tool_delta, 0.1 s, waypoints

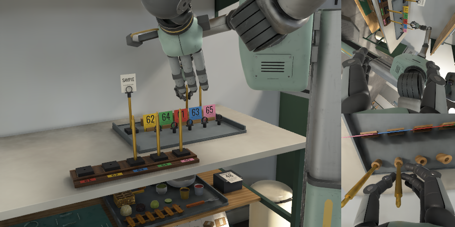R 71 404 1772, 0 100 0, -91 0 -41, 6, tips 0 -12 145, 23 23 146, 0 12 143, -23 22 146. L 34 77 739, 17 47 86, -9 -87 49, 126, tips 0 76 145, 23 -74 147, 0 -74 147, -23 -74 147. Base. Camera 527, -1 27 96, 100 3 0

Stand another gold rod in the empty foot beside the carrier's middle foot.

R500501492500500498494t500511496i500500500m500487495r500500500 L499500500501501500500i500500500m500500500r500500500 B500500500
